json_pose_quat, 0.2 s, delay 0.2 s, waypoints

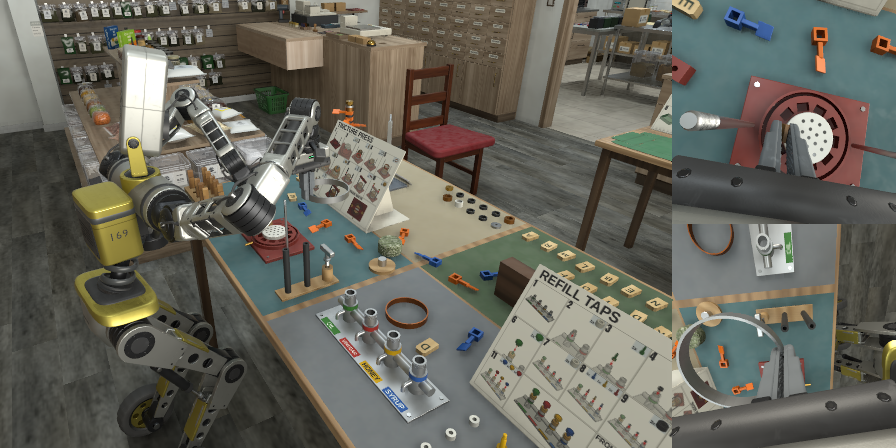R 318 -377 299, 0 0 -100, -100 4 0, 3. L 406 -40 98, 47 -8 -88, -17 -99 0, 8. Base. Camera -343 -1265 817, 57 67 -48, 76 -65 0
{"right": {"position": [0.318, -0.377, 0.299], "rotation": [0.001, -0.692, 0.722, 0.000], "gripper": 0.003}, "left": {"position": [0.406, -0.040, 0.098], "rotation": [0.019, 0.966, -0.083, 0.243], "gripper": 0.008}, "base": [0.000, 0.000, 0.000]}

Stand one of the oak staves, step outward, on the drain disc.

{"right": {"position": [0.318, -0.377, 0.300], "rotation": [0.002, -0.696, 0.718, 0.000], "gripper": 0.000}, "left": {"position": [0.405, -0.040, 0.095], "rotation": [0.019, 0.966, -0.084, 0.242], "gripper": 0.024}}
